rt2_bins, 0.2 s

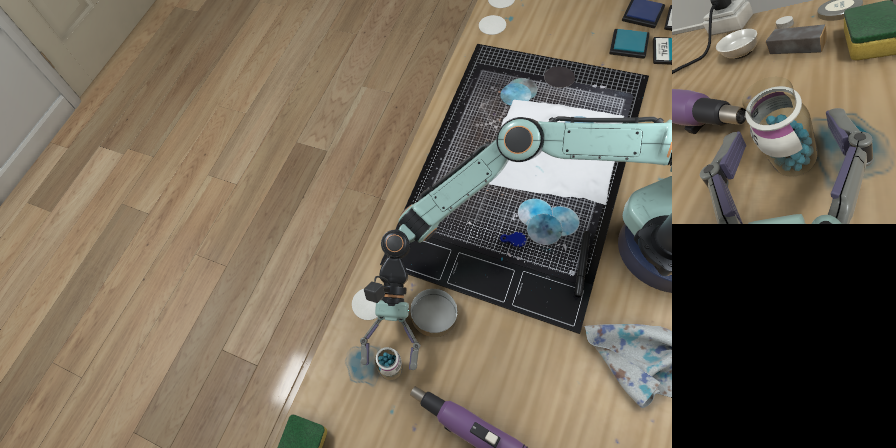R 0 542 36, -82 45 -36, 48 88 0, 70. Camera -234 558 956, 49 -2 -87, -34 -92 -17

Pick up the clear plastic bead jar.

0 124 130 126 128 128 128 69
